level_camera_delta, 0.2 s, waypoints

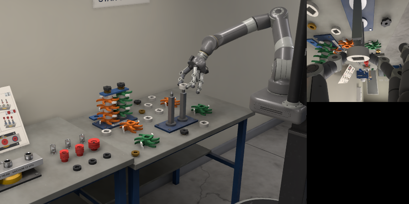R 180 671 2078, -54 76 -37, 53 -3 -85, 46, tips 0 -36 176, 30 97 176, 0 34 178, -30 108 170. Base. Camera 903, 0 35 94, 100 -1 0

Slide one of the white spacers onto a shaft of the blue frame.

R500530500500501499486t500512497i500500500m500483496r500500500 B499500500
